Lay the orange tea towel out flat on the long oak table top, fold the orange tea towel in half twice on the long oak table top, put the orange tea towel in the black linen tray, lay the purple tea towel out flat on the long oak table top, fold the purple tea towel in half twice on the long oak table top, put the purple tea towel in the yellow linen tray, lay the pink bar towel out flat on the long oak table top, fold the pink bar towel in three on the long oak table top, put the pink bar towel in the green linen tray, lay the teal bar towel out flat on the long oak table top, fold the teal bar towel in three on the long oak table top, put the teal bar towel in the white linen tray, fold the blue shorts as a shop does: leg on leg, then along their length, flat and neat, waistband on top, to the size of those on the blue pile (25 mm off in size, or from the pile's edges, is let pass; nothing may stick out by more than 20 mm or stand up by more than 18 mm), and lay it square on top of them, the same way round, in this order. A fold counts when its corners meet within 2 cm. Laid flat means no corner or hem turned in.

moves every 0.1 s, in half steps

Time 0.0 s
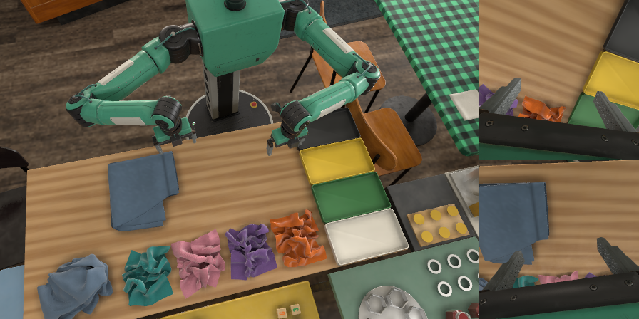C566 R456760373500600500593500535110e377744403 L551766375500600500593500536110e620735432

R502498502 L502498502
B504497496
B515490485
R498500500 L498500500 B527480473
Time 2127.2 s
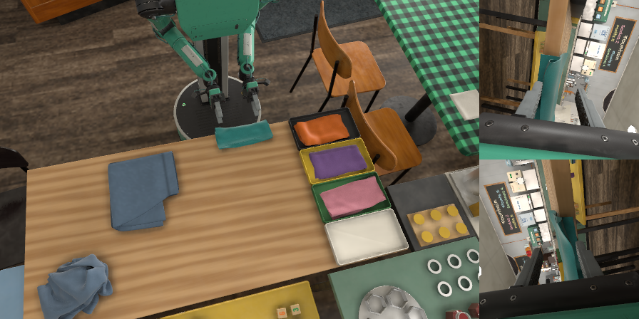C566 R492823437523512403497599512050e420805562 L534823447523513404503401488050e525802592

R506526501506500501500 L492528495e497504494
R502506500
hold
L500498502
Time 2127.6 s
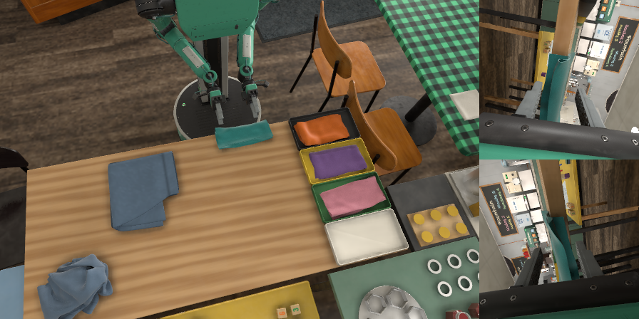C566 R492825437523514404497599513050e421805562 L533825447523514404503401487050e525802591

hold
hold
R500500498
hold
hold
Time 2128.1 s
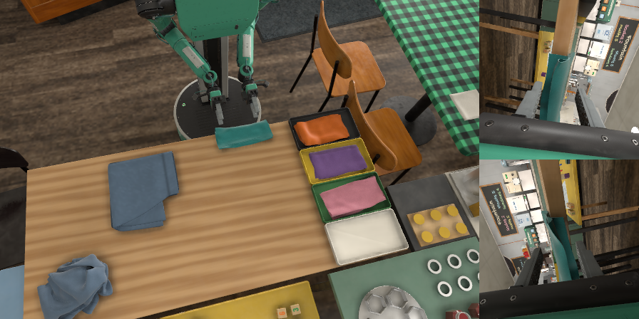C566 R492825437523514404497599513050e422805561 L533825447523514404503401487050e525802591

R500500500498500500526 L500500498498500500526
R500502498486500497500 L500504496488498499500
R503506494475500493500 L500508496476498496500
R503510492469500493500 L502510496469500491500
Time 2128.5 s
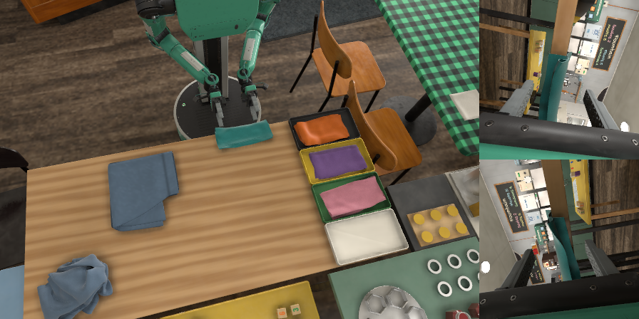C566 R492826437523501403500600501076e414809554 L533826446524502403501400498076e540806589

R501508494469500493500 L503508494467500491500
R498506496469500493500 L502508496467500493500
R498508496469500491500 L500508498469502493500
R500508496469500491500 L500510498469502491500
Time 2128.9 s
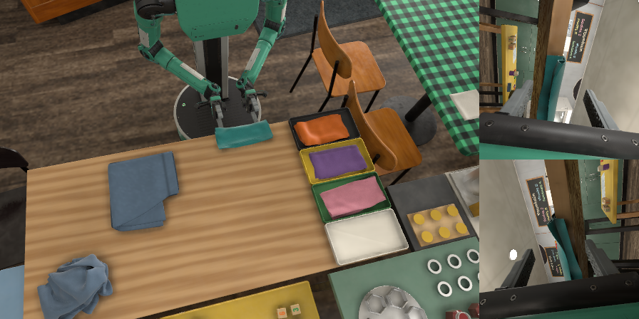C566 R492828435522477405506597478076e405814537 L534828446523477405495403522076e559812578

R500506496471500493500 L502508496471500493500
R503498488480500496500 L505502486480500496500
R506492477 L507494475
R507488473 L507488471e492508483
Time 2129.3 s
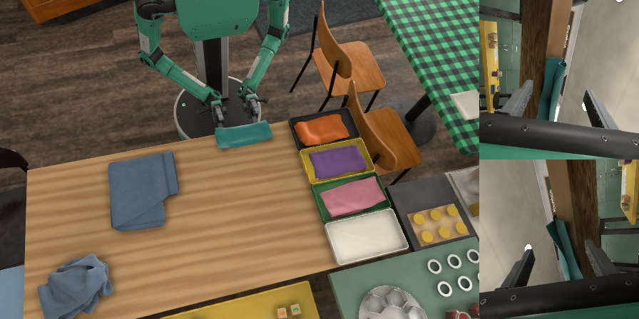C566 R493827432522465409508594466076e405817527 L535828442522465409492406534076e564814569

R507488473 L507488471
R507488473 L507488471
R507488475e511502491 L507488473
R504492484e508502497 L504492484
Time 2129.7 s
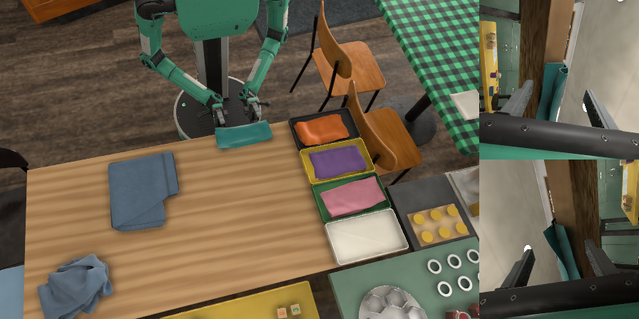C566 R495825426522465409508594466076e408818524 L536826435522466409492406534076e562816566

Re502500500
hold
L500498502
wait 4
R498500504
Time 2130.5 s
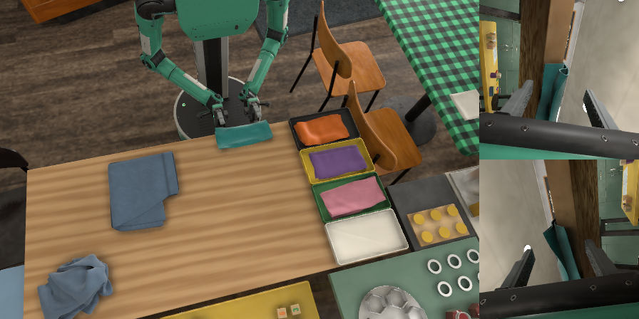C566 R495825426522466409508594467076e408818524 L536826435522466409492406533076e562816565

hold
R500498502
hold
R500498500500500500497 L500498502500500500497
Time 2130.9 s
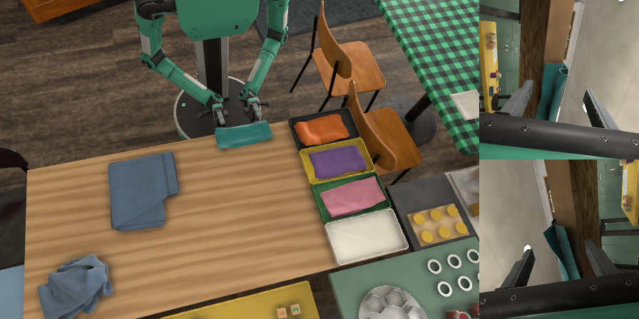C566 R495825426522466409508594467074e408818524 L536826435522466409492406533076e562816565

R500498502500500500496 L500498502500500500496
R500498502500500500497
L500498500500500500497
R498498502500500500497
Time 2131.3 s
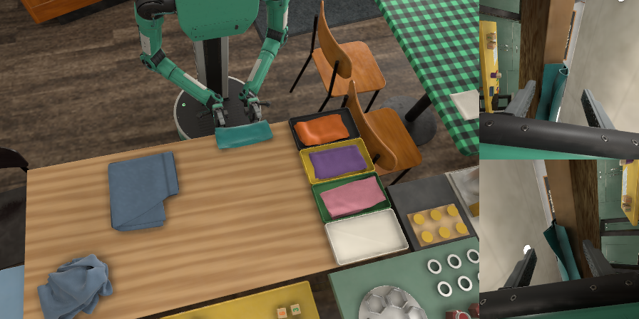C566 R495825426522466409508594467066e408818524 L537826435522466409492406533069e562816565

L498498502500500500497
R500500502500500500497
L500498502500500500497
R500498500500500500497
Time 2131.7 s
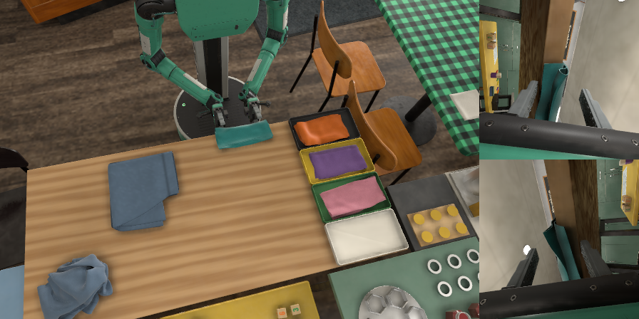C566 R495825426522466409508594467060e408818524 L536826435522466409492406533063e562816565

L500500502500500500497
R498498502498500500497
L498498502498500500497
R500498502500500500497
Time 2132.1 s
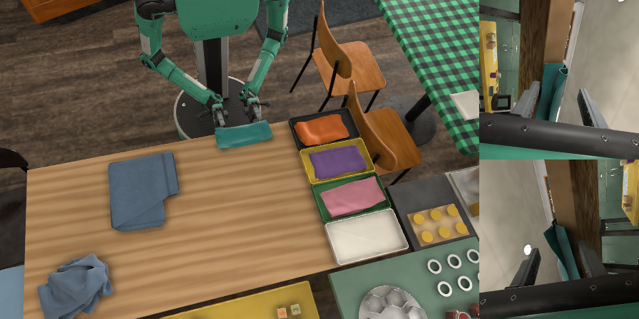C566 R495825426522465409508594466054e408818524 L536826435522465409492406534057e562816565

L500498500500500500497
R500498502500500500497
L500498502500500500497
R500500502500500500497
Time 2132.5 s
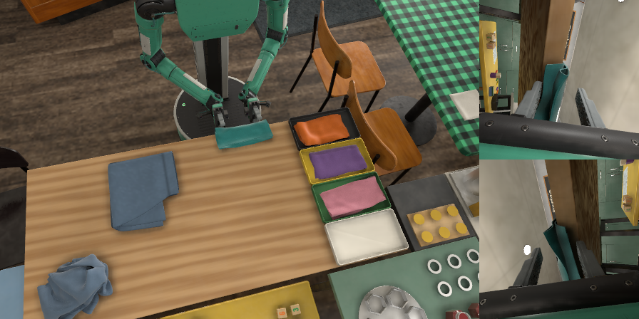C566 R495825426522466409508594466048e408818524 L536826435522466409492406533051e562816565

L500498502500500500497
R500498500500500500497
L500500502500500500497
R498498502500500500497
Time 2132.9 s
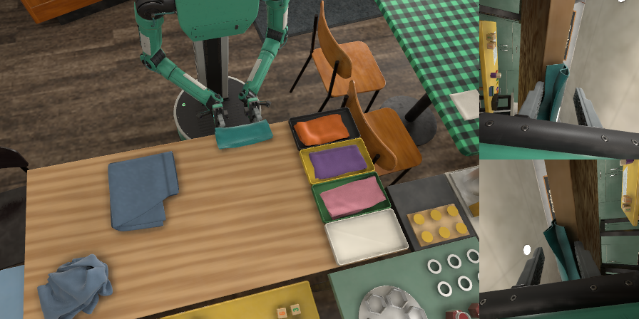C566 R495825426522466409508594467042e408818524 L537826435522466409492406533045e562816565

L498498500500500500497
R500498502500500500497
L500498502500500500497
R500498502500500500497
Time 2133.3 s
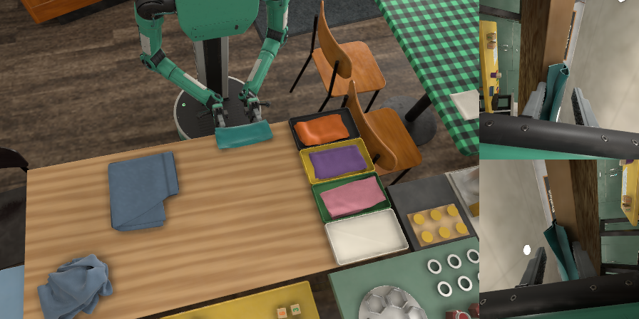C566 R495825426522466409508594467036e408818524 L536826435522466409493406533039e562816565

L500498502500500500497
R498500502500500500497
L500498502498500500497
R500498500498500500497
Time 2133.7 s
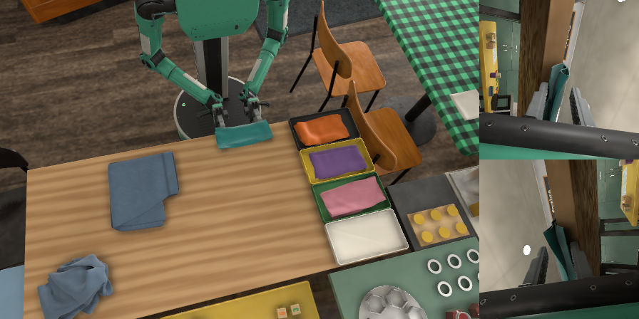C566 R495825426522466409508594467030e408818524 L537826435522465409493406534033e562816565

L500500500500500498497
R500498502500500500497
L498498502500500500497
hold
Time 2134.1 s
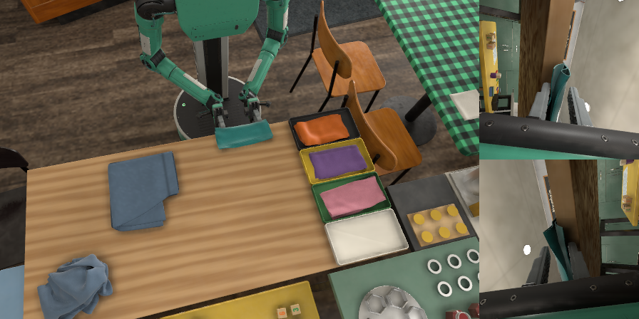C566 R495825426522466409508594467028e408818524 L536826435522466409492406534027e563816565

hold
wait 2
R500498498508500501503 L500496498508500503500
R500496496516500504500 L500492496516500504503
R500494498518500504497 L500490496518500504500
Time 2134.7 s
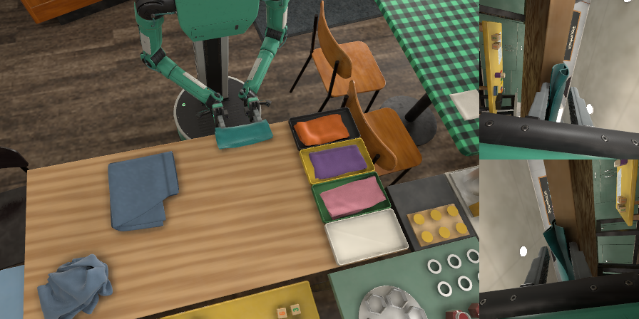C566 R495825425522471407507596472031e408818527 L537825434522471407493404528030e561816567

R500492498518500504500 L498492498518500504497
R502494496518500504500 L500492496518500504500
R500494496516500504500 L498492498518500504500
R500496500510500503500
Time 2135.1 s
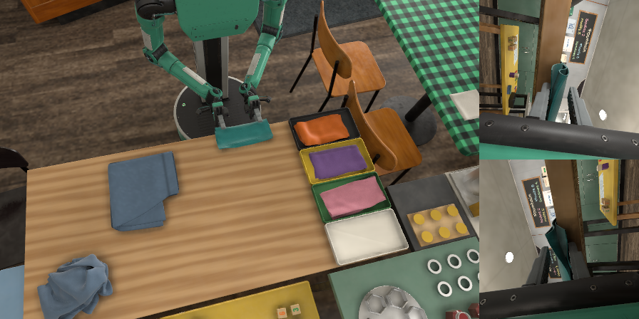C566 R495824424523484404504599485028e411816534 L536824433523484404496401515027e554814572

hold
R500498502500500500503 L500500500500500500500
R500498500
R500498500500500500497 L500498500500500500503
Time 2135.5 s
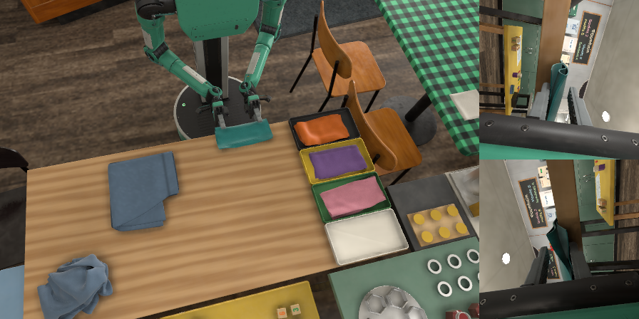C566 R495824424523486404503599486031e411816535 L536824433523486404496401514027e553814573

hold
L500498502500500500497
hold
hold
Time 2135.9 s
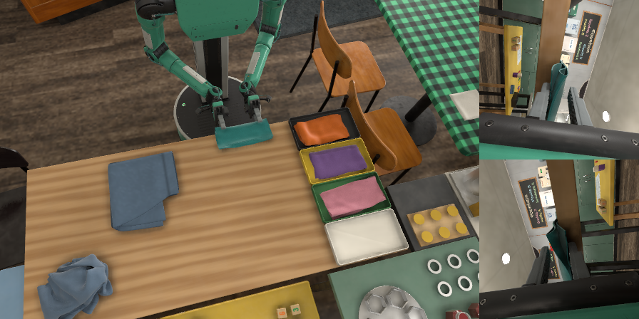C566 R495824424523486404503599486028e412816535 L537824434523486404496401514027e553814573

hold
R500500502500500500497 L500498500500500500497
R500500502500500500496e503498506 L500498500500500500508
R500498502500500500497 L500498502500500500497
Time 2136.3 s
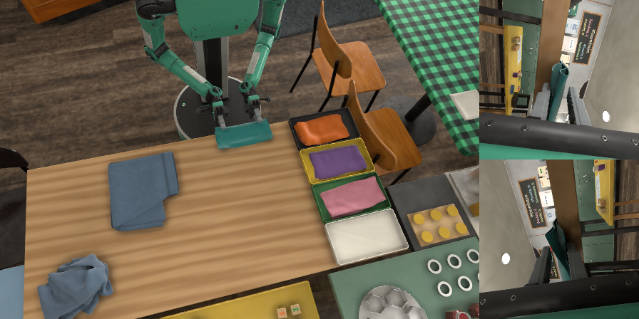C566 R495824424523486404503599486021e412816535 L537824433523486404496401514023e553814573

hold
R498498500500500500497 L498498502500500500497
hold
R500498500500500500497 L500500500500500500497
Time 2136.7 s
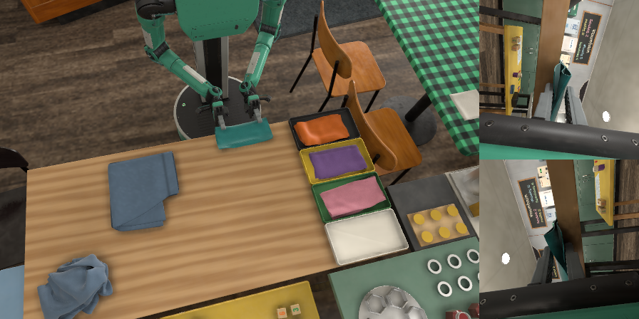C566 R495824424523486404503599486015e412816536 L536823433523486404496401513015e553814573

R500498502
R500498502500500500497 L500498502500500500497
hold
R500500500500500500497 L498498502500500500497
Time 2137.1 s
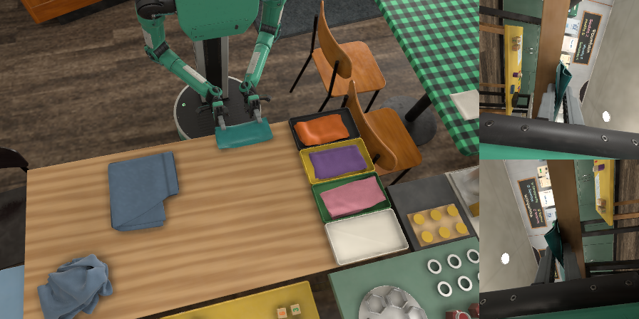C566 R495824424523486404503599487009e412816536 L536824434523486404497401513009e553814573

hold
R500498502498500500497 L500500500498500500497
hold
R498498502500500500497 L500498500500500500500
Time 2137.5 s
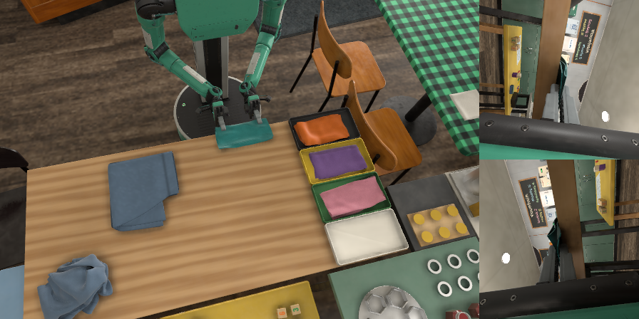C566 R495824424523486404503599486003e412816535 L537824433523486404497401514004e554814572

hold
hold
R500500500500500500508
hold
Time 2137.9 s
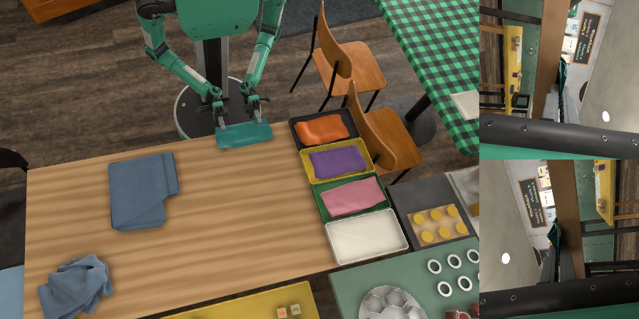C566 R495824424523486404503599486003e412816536 L537824433523486404497401514004e553814573

hold
R500498502
hold
hold
R500498502500500500504 L500498502500500500497
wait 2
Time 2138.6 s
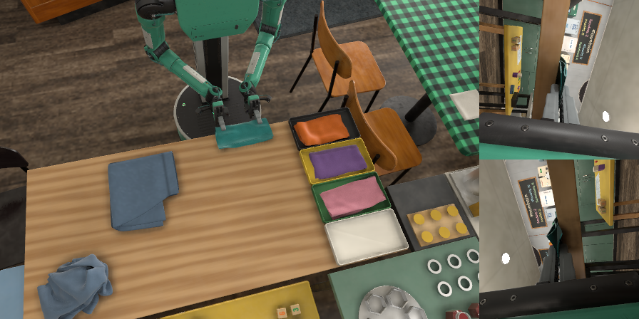C566 R495824425523486404503599486003e412816536 L537824433523486404497401514003e553814573

L500500502500500500504
hold
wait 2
L498498500e511502495
Le542504484
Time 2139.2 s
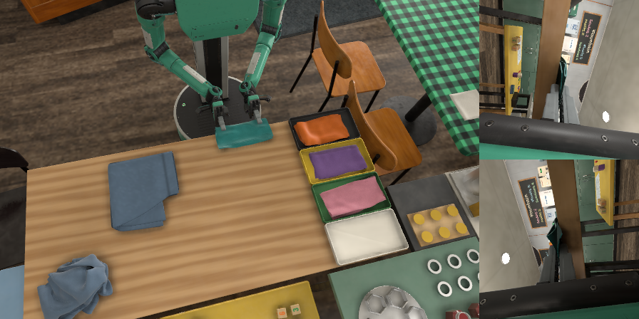C566 R495824425523486404503599486003e412816536 L536824433523486404497401514003e554814572

Le569504471
Le580500464
Le581496456
Le581494450
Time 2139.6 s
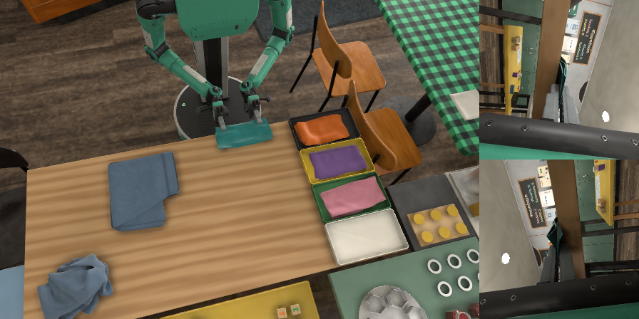C566 R495824425523486404503599486003e412816536 L536824433523486404497401514003e570814565

Le578492445
Le572490443
Le568486438
Le563484434
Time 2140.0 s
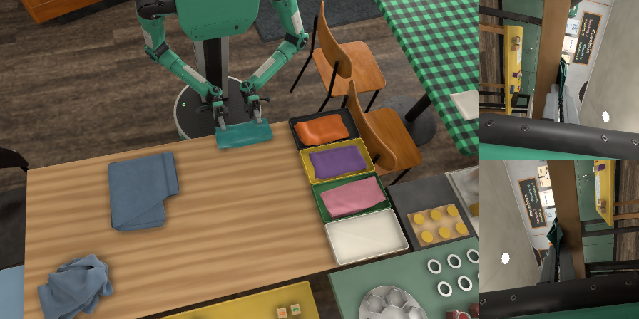C566 R495824424523486404503599486003e412816536 L536824433523486404497401514003e586812553

Le559482431
Le553480431
Le547478428
Le543476428
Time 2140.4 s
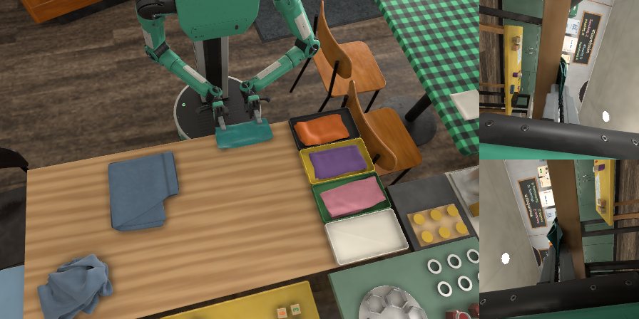C566 R495824424523486404503599486003e412816536 L536824433523486404497401514003e597808538

Le537476427
Le532474425
Le526472424
Le522470424
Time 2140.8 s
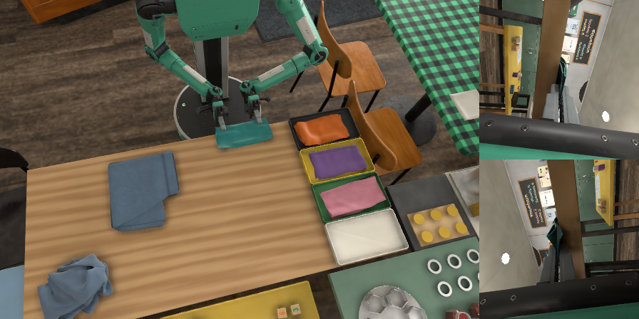C566 R495824424523486404503599486003e412816536 L537824433523486404497401514003e604802522

Le516470423
Le512468423
Re491502487 Le505476446
Re479504472
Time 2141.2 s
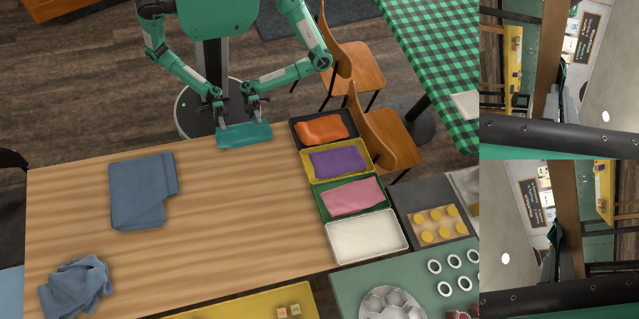C566 R495824424523486404503599486003e411816535 L537824433523486404497401514003e607796507

Re473504463
R498490500508500501500e482502482 L498488502506500503500
R498476498518500504500e504496519 L498476502516500504500
R500466500523500506500e531490553 L500466502523500506500
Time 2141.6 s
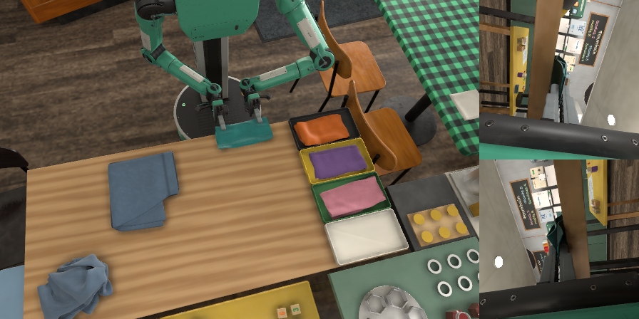C566 R495821424523495403501600495003e408816533 L536821433523494403498400506003e608795507

R500464502523500506500e550488565 L502464502523500506500
R500464502524500504500e558486564 L502464502523500506500
R498464500524500504500 L500464502523500506500
R499464494525500507500 L501464494525500507500
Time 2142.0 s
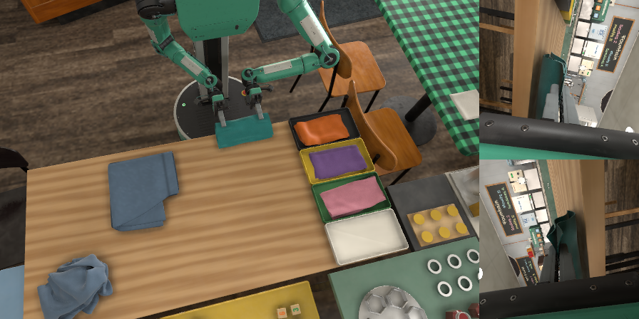C566 R495813424523513404497599513003e419814545 L537813434523513404504401487003e613791507

R499464486527502507500 L502466484527500507500
R504464480529500507500 L502464478529500507500e513476473
R504466478531498507500 L504464480531500507500e511474469
R504464480531500507500 L504464482531500507500e509476469
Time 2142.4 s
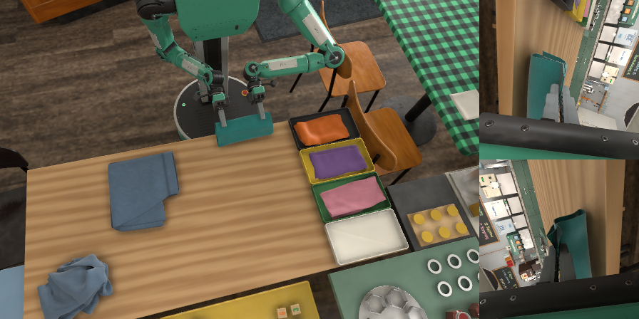C566 R496806419522535409492594534003e425817536 L538806429522536409509407466003e615786503

R504462482531500509500 L504462482531500507500e505476468
R504462484531500509500 L504462482531500507500e503474466
R504462482531500507500 L504464482529500507500e502474464
R504462476526500505500e568502422 L504464476525500507500e502474464
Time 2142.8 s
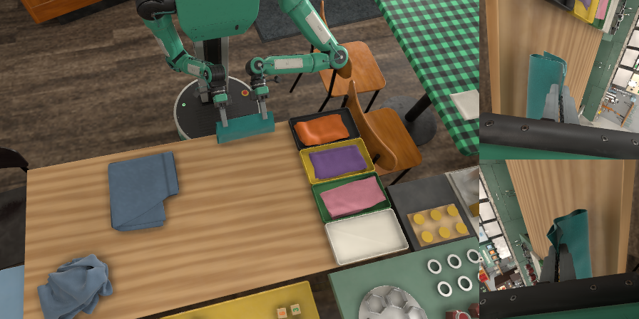C566 R497798415519556419487583554003e438819523 L539798425519556419513417446003e616781496

R507462471520500504500e546502404 L507464469520500504500
R508464465518500504500e531498391 L506464462518500504500e502464460
R506464462516500504500e525494388 L506464462516500504500e502460458
R506464462516500504500e523486390 L506462464516500504500e500464462
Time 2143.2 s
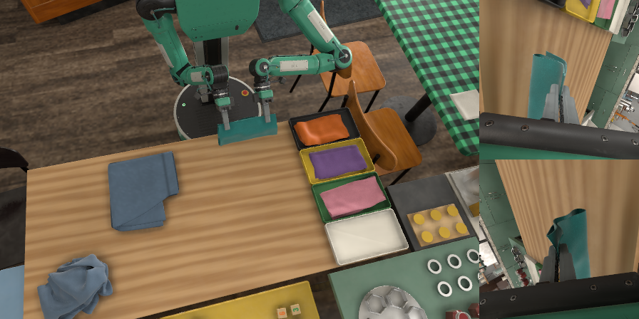C566 R499790407518566427485575564003e446819501 L541791417517566427515425436003e617774487

R508464463516500504500e521480392 L505462466516500504500
R508464463516500504500e519474393 L506462464516500504500
R508466463516500504500e516470399 L508464463514500503500
R506462464516500504500e525466410 L510462463514500503500
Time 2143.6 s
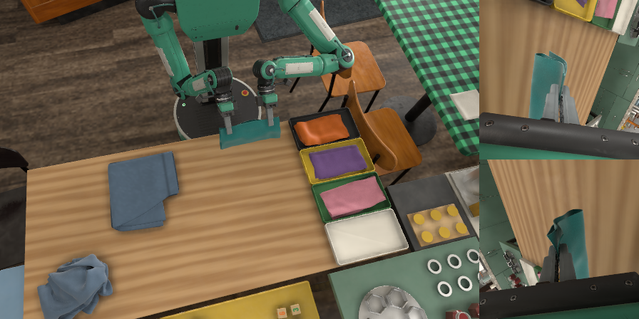C566 R501783399516575435483567573003e450814479 L543783409515574435517433428003e616768481

R505460466516500504500 L510462465516500504500
R502470478510500503500 L506474477
R501486492 L501488492504500502500
R498496502500500500500 L498496502
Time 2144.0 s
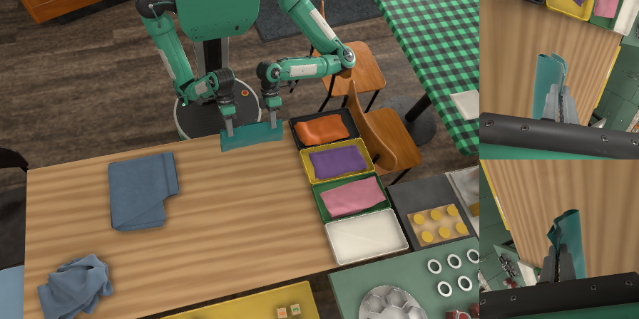C566 R502779395514579440482562576003e455809469 L544779404514579440519439423003e615764477

hold
hold
R498500500
hold
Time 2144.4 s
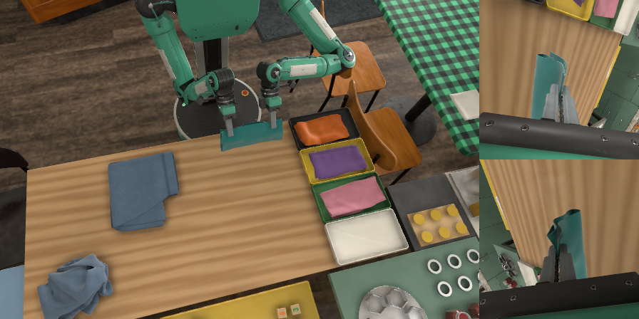C566 R502779395514579440482562576003e455809469 L544779404514579440519438423003e615764477

R496500500
hold
hold
hold
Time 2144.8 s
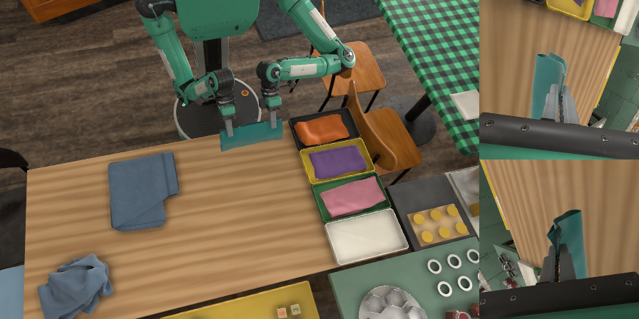C566 R502779394514579440482562576003e455809469 L544779404514579440518438423003e615764477

hold
hold
hold
hold
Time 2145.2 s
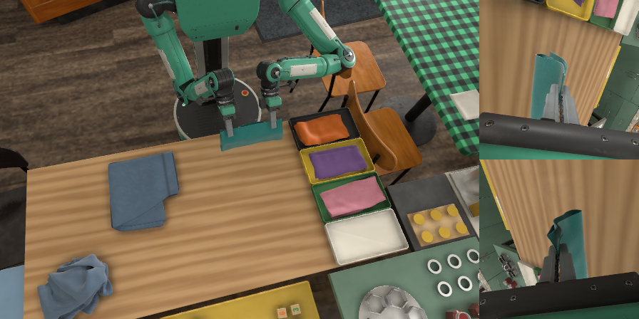C566 R502779394514579440482562576003e455809469 L544779404514579440518438423003e615764477

hold
hold
hold
Re483498484
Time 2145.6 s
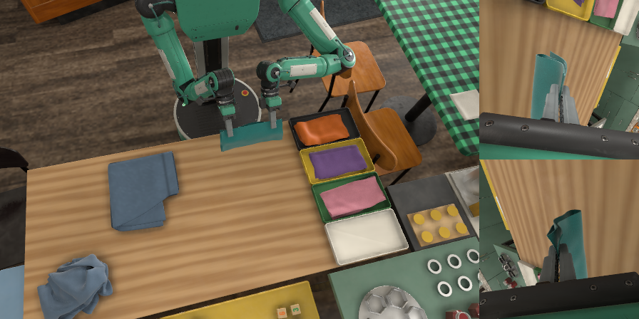C566 R502779395514579440482562576003e455809469 L544779404514579440518438423003e615764477

Re450492453
Re424484430
Re417476421
R498498502e417466421
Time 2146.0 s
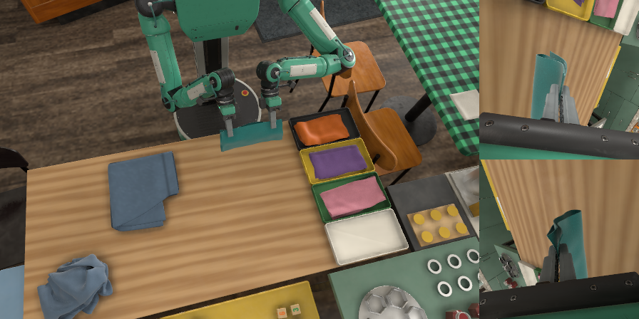C566 R502779394514578439482562576003e441806456 L544779404514579440518438423003e615764477

Re423458424
Re427450426
Re431444429
Re432436431
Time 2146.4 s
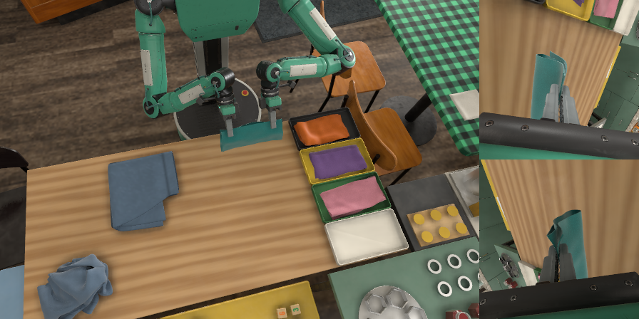C566 R502779395514578439482562576003e425796441 L544779404514579440518438423003e615764477

Re438430436
Re444426438
Re448418441
Re453414445
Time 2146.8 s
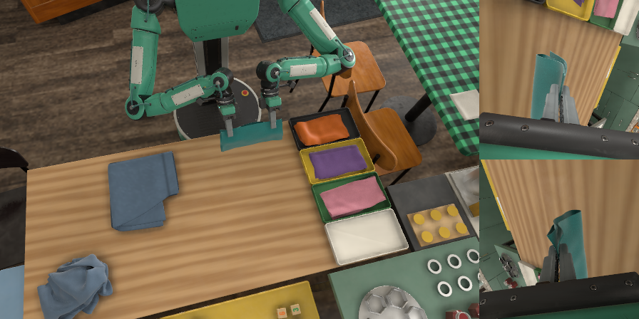C566 R502779394514578439482562576003e413780428 L544779404514579440518438423003e615764477

Re459408450
Re464410454
R498498502e479440472
Re491476489
